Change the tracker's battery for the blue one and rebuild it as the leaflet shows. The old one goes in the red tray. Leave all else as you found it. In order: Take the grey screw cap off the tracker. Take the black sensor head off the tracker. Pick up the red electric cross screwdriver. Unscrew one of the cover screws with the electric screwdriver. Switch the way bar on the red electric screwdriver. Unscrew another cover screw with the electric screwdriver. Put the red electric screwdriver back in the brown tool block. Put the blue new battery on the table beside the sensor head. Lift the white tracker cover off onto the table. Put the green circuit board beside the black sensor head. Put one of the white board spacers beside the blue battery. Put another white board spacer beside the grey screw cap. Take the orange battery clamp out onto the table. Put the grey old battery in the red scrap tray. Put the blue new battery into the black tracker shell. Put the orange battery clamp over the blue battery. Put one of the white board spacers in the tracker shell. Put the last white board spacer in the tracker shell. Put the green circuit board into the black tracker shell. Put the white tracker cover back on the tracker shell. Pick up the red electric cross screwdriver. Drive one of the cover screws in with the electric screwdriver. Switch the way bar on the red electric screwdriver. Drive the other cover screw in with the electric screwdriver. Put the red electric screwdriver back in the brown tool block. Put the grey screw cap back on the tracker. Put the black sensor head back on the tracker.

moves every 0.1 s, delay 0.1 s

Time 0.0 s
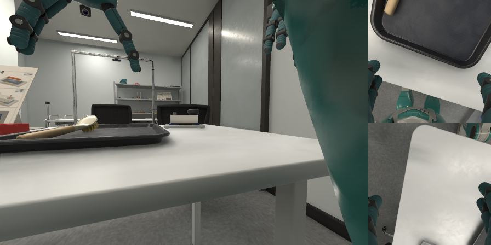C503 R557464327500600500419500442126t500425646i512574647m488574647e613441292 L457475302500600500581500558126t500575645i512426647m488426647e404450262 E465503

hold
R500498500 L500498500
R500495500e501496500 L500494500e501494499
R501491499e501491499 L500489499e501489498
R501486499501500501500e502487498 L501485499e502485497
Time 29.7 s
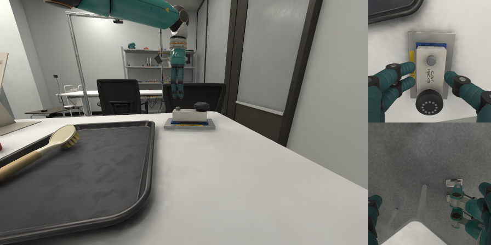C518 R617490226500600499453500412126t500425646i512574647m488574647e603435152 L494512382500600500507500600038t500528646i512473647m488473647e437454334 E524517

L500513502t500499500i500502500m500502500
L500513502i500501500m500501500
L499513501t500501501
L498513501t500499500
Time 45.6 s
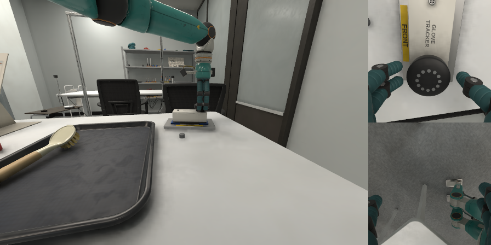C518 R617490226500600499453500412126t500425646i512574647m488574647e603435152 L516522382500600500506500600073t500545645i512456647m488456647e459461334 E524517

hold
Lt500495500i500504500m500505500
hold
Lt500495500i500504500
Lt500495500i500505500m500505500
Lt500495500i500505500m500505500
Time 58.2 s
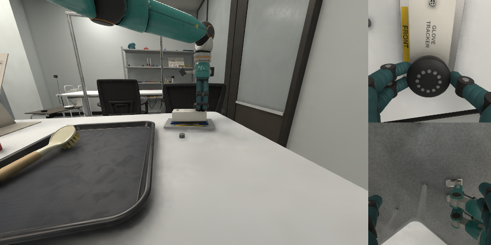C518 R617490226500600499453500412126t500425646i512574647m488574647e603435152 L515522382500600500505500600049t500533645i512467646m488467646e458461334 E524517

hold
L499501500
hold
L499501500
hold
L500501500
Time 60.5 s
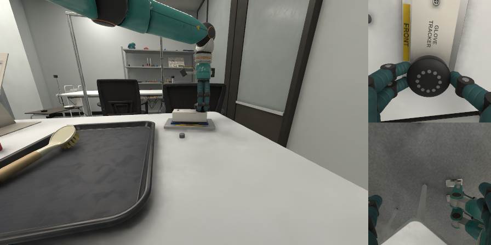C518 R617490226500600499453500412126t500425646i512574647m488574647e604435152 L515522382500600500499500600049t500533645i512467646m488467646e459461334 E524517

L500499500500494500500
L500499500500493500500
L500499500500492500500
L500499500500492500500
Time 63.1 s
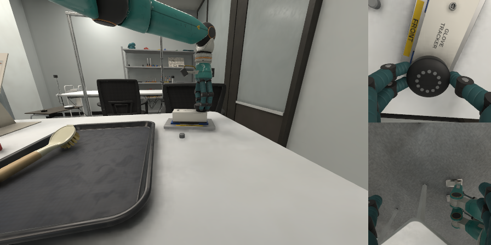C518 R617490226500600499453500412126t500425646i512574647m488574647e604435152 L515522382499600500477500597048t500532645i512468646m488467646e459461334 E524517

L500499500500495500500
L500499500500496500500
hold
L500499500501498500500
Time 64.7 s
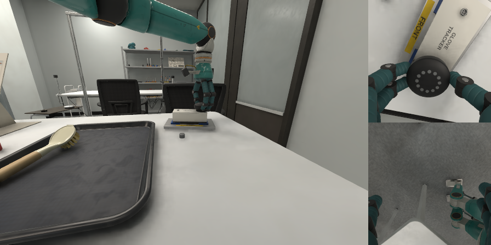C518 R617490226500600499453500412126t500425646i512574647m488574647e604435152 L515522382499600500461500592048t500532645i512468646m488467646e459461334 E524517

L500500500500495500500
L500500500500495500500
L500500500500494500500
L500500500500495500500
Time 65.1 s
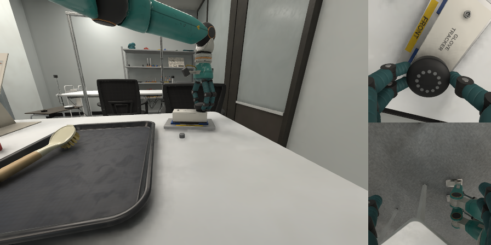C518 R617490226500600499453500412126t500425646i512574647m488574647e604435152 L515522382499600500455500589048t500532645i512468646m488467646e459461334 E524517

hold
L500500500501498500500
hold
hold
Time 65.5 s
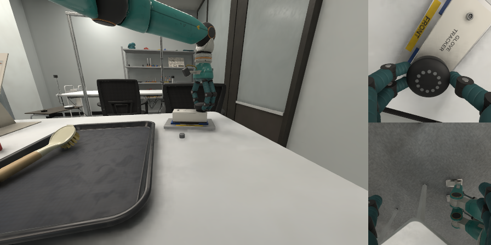C518 R617490226500600499453500412126t500425646i512574647m488574647e603435152 L515522382499600500453499588048t500532645i512468646m488467646e458461334 E524517

L500500500500497500500
L500500501500494500500
L500500501500492500500
L500500500500490500500
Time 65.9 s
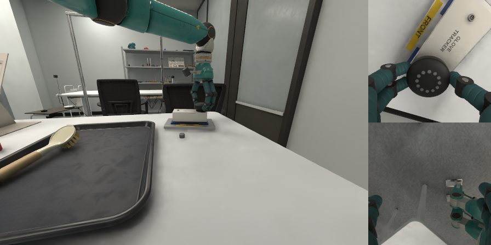C518 R617490225500600499453500412126t500425646i512574647m488574647e604435152 L515522382499600500448500586048t500532645i512467646m488467646e459461334 E524517

L500500500500488500500
L500500500500487500500
L500500500501488500500
L500500500500503500500
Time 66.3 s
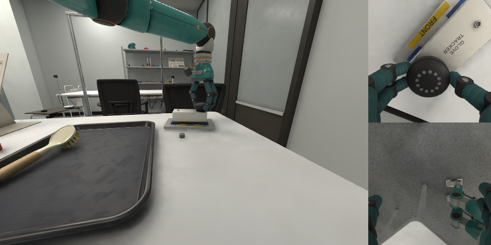C518 R617490225500600499453500412126t500425646i512574647m488574647e604435152 L515522382499600500437500578048t500532645i512468646m488467646e458461334 E524517

hold
hold
hold
hold
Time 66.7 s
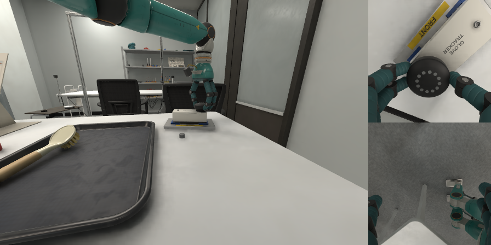C518 R617490226500600499453500412126t500425646i512574647m488574647e603435152 L515522382499600499441500580048t500532645i512468646m488467646e459461334 E524517

Rt500502501i500499500m500499500
Rt500518507i500488505m500488505
Rt500552510i500466510m500466510
Rt500581501i500451509m500451509
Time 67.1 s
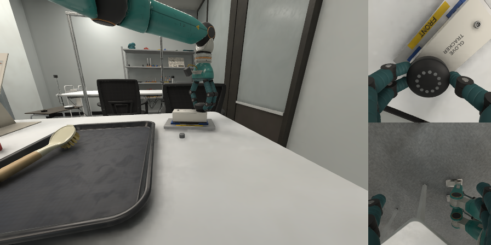C518 R617490226500600499453500412101t500444653i512562652m488562652e604435152 L515522382499600500440500580048t500532645i512468646m488467646e459461334 E524517

Rt500596477i500453505m500453505
Rt500568474i500463500m500463500
hold
Rt500512492i500493499m500493499
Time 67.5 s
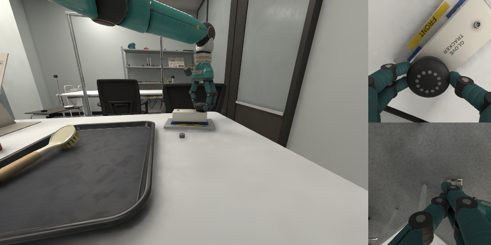C518 R617490226500600499453500412000t500522643i512524658m488524658e604435152 L515522382499600500440500580048t500532645i512468646m488467646e459461334 E524517

Rt500508494i500485494m500485494
Rt500496501i500482480m500482480
Rt500486502i500483462m500483462
Rt500483502i500491458m500491458
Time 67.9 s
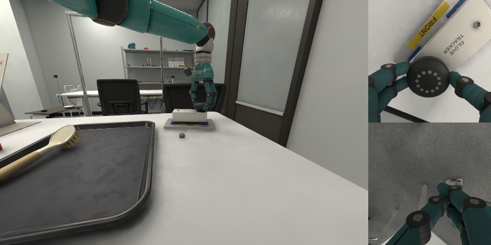C518 R617490226500600499453500412000t500520642i512512643m488512643e604435152 L515522382499600500440500580048t500532645i512468646m488467646e459461334 E524517

Rt500482503i500498466m500498466
hold
Rt500477514
Rt500476517i500496487m500496487
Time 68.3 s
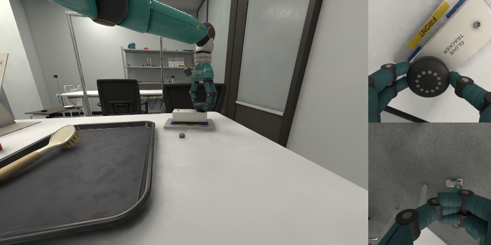C518 R617490226500600499453500412000t500527626i512516622m488516622e604435152 L515522382499600500440500580048t500532645i512468646m488467646e459461334 E524517

R499500501
R497501506i500495488m500495488
R494502513501500500500t500480516
R490503521502499500500
R486504529502499499500
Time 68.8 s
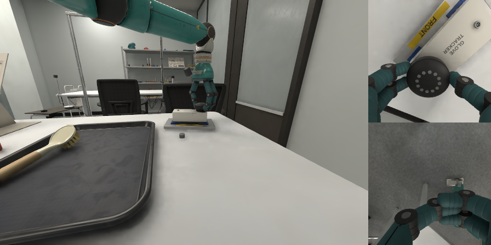C518 R615491231500600501453501412000t500527625i512516621m488516621e607435156 L515522382499600500440500580048t500532645i512468646m488467646e459461334 E524517

R482505536502499499500
R481505538503499499500
R480505539503499500500
R480506539503499500500
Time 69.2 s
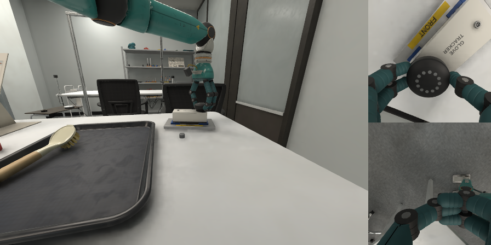C518 R607493247501600504454504411000t500527625i512516621m488516621e619437171 L515522382499600500440500580048t500532645i512468646m488467646e459461334 E524517

R480507540503499499500
R480508540503499499500
R481507539503499500500
R481506538503499500500
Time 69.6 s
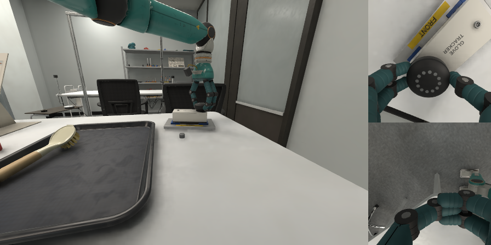C518 R598496264502600508456508411000t500527625i512516621m488516621e629446193 L515522382499600500440500580048t500532645i512468646m488467646e459461334 E524517

R480506537503499499500e509516550
R478507538503499499500
R478505538503499499500
R479504537504499499500
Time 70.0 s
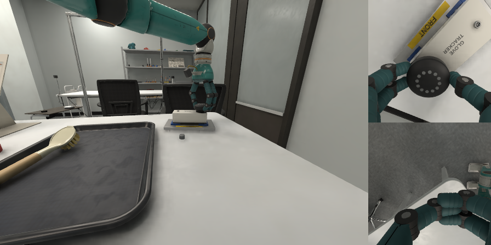C517 R589496278503599512458512410000t500527625i512516621m488516621e632450213 L515519379499600500440500580048t500532645i512468646m488467646e459457330 E524517

R478504537505499499500e493510543
R477505535505498499500
R474505532506498498500
R472505531508497498500
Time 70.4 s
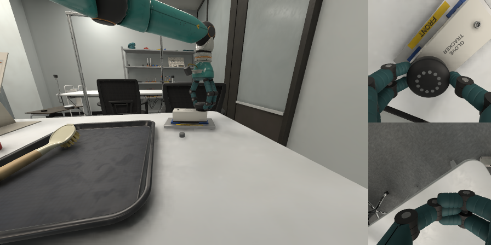C517 R582498294505598519460519411000t500527625i512516621m488516621e631454231 L519519379499600500440500580048t500532645i512468646m488467646e462458331 E524517

R468506529509497498500
R466505527510497498500
R467504526510496497500
R467504525510496497500e482504530
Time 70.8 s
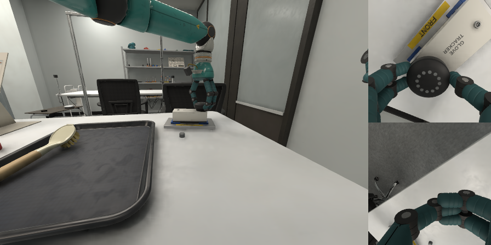C518 R565503309507594532465533412000t500527625i512516621m488516621e621461248 L515522382499600500440500580048t500532645i512468646m488467646e459461334 E524517

R466504524511496497500
R466505524511496497500
R466505525510496498500
R465506525510496498500
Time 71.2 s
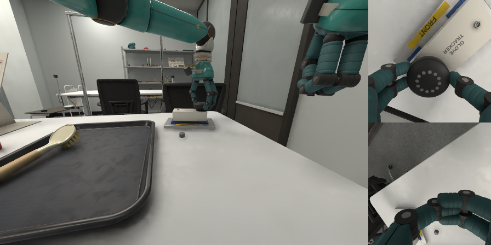C518 R550504320509588546472547416000t500527625i512516621m488516621e612463261 L515522382499600500440500580048t500532645i512468646m488467646e459460334 E524517

R465506524511496497500e474505525
R465506524511496497500
R466506524511496497500
R467507523512496497500
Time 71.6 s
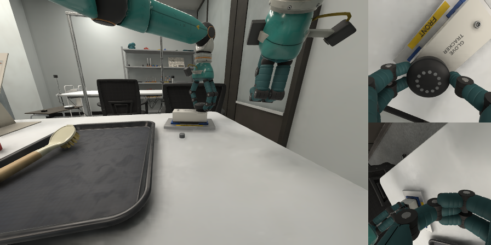C518 R535507331510579560479561423000t500527625i512516621m488516621e600466272 L515522382499600500440500580048t500532645i512468646m488467646e459461334 E524517

R469505522513496497500
R470505522513495497500
R472506522513495497500e477506512
R473507522513495497500
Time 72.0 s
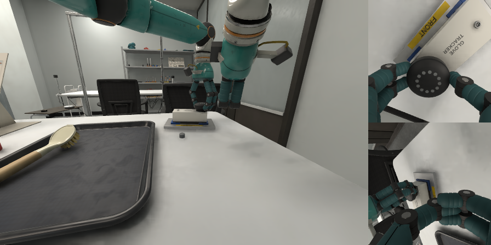C518 R522510341509566575487575435000t500527625i512516621m488516621e589470278 L515522382499600500440500580048t500532645i512468646m488467646e459461334 E524517

R473506523513495497500
R474507524511495497500
R476506526510496497500
R479505526508497498500
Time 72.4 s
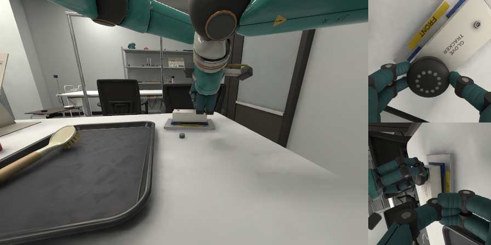C518 R510512352506552585495585448000t500527625i512516621m488516621e578474283 L515522382499600500440500580048t500532645i512468646m488467646e459461334 E524517

R483504522505498499500
R488503518503499499500e485500504
R492502512502499500500
R495501507
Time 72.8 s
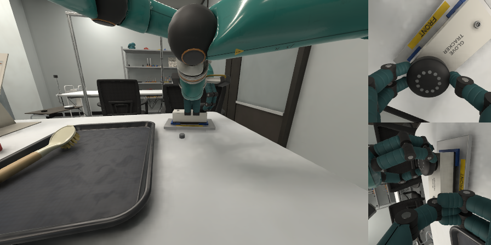C518 R504513360505547588497588453000t500527625i512516621m488516621e571475284 L515522382499600500440500580048t500532645i512468646m488467646e459461334 E524517

hold
hold
R500500501
R500500504
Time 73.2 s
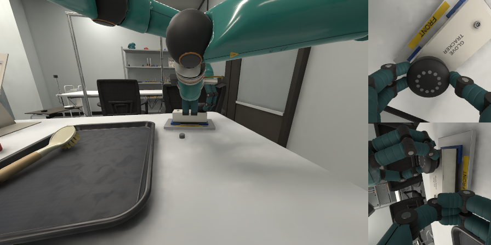C518 R504514361505547588497588453000t500527625i512516621m488516621e571476285 L515523382499600500440500580048t500532645i512468646m488467646e459461334 E524517

R500500507
R500500509
R500500508
R500500507
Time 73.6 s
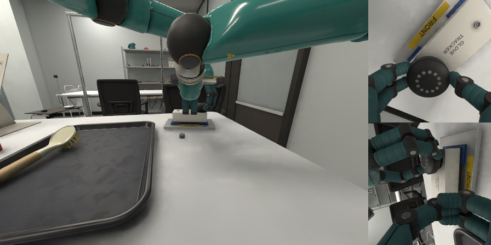C518 R504514365505547588497588453000t500527625i512516621m488516621e569476285 L515523382499600500440500580048t500532645i512468646m488467646e459461334 E524517

R500500505
R500501503
R500501502
hold
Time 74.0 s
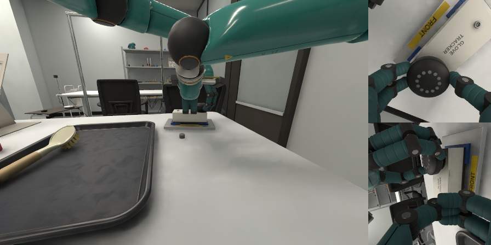C518 R504514366505547588497588453000t500527625i512516621m488516621e569476285 L515523382499600500440500580048t500532645i512468646m488467646e459461334 E524517

R500500500
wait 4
R500499498 L500500500500502500500
R499499496499501500500 L500500500500504500500
R498498494497502500500 L500500500500505500500
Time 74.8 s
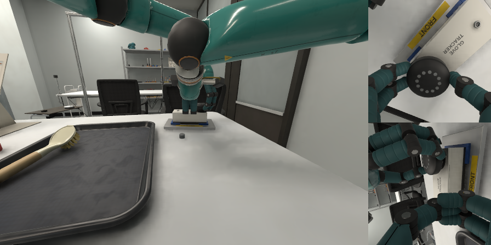C518 R504514366505547588497588453000t500527625i512516621m488516621e569476285 L515523382499600499442500581048t500532645i512468646m488467646e459461334 E524517

R497497493496502500500 L500500501500505500500
R497496491496502500500 L500500501500506500500
R496496490496502500500 L500500500500506500500
R496496490495503501500 L500500500500506500500
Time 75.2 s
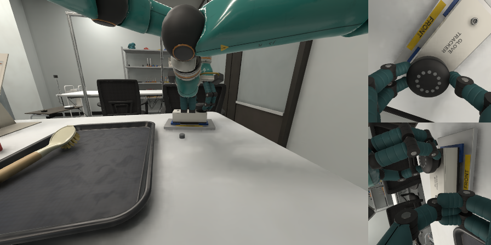C518 R503513362508552585495585448000t500527625i512516621m488516621e567474285 L515522382500600499447500585048t500532645i512468646m488467646e459461334 E524517

R496496490495503501500 L500500500501506500500
R496496490495503501500 L500500499501507500500
R496496490495503500500 L500500499500507500500
R497495490495503500500 L500500500500507500500
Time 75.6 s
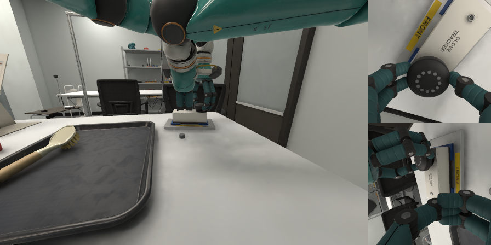C518 R501511358510558581492581442000t500527625i512516621m488516621e565472286 L515522382500600500454500589048t500532645i512468646m488467646e458461334 E524517

R497496491496503500500 L500500499500507500500
R497497493497502501500 L500501499500507500500
R498498494497502501500 L500501500500507501500
R499498496 L500501500500508501500
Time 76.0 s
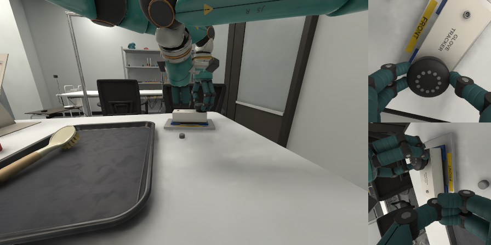C518 R500509354513563577489578438000t500527625i512516621m488516621e563471286 L515523382500600500460500592048t500532645i512468646m488467646e459461334 E524517

R499499498499501500500 L500500500500508500500
L500500500500507500500
L500500499500507500500
L500500499500508500500
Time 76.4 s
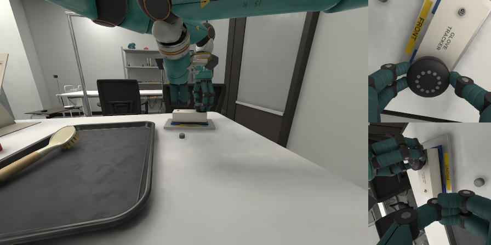C518 R499509353514564576488577437000t500527625i512516621m488516621e563471286 L515522382499600500467500594048t500532645i512468646m488467646e459461334 E524517

L500501499500508500500
L500501500500508500500
L500501500500508500500
L500501500500508500500
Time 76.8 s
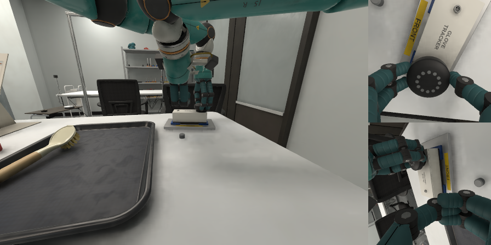C518 R499509353514564576488577437000t500527625i512516621m488516621e563471286 L515523382500600500474500597048t500532645i512468646m488467646e459461334 E524517

L500501500500508500500
L500501500500508500500
L500500500500508500500
L500500499500508500500
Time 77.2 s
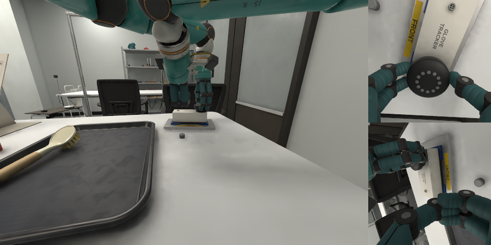C518 R499509353514564576488577437000t500527625i512516621m488516621e563471286 L515523382500600500482500598048t500532645i512468646m488466646e459461334 E524517

L500500499500508500500
L500500499500508500500
L500500499500508500500
L500501499500508500500
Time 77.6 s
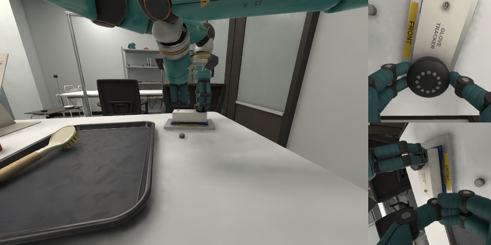C518 R499509353514564576488577437000t500527625i512516621m488516621e563471286 L515522382500600500489500599048t500532645i512468646m488467646e458461334 E524517

L500501499500508500500
L500500499500508501500
L500500499500508501500
L500500499500508500500
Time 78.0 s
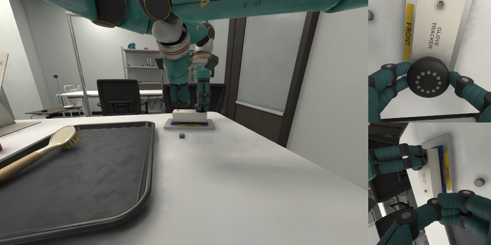C518 R499509353514564576488577437000t500527625i512516621m488516621e563471286 L515522382499600500497500600048t500532645i512468646m488467646e459461334 E524517

L500500499500507500500
L500500499500506500500
hold
hold
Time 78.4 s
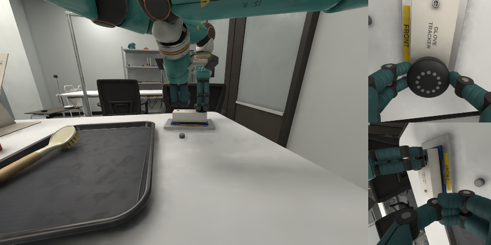C518 R499509353514564576488577437000t500527625i512516621m488516621e563471286 L515522382499600500503500600048t500532645i512468646m488467646e458461334 E524517

Rt500482516i500497495m500497495
Rt500473520i500500502m500500502
Rt500449527i500517520m500517520 Lt500472491m500524493
Rt500418526i500543526m500543526
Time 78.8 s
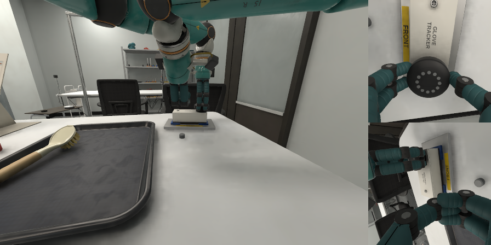C518 R499509353514564576488577437000t500525627i512514623m488514623e563471286 L515522382499600500504500600048t500532645i512468646m488467646e458461334 E524517

Rt500411518i500559520m500559520
Rt500432503
hold
Rt500483495i500508499m500508499
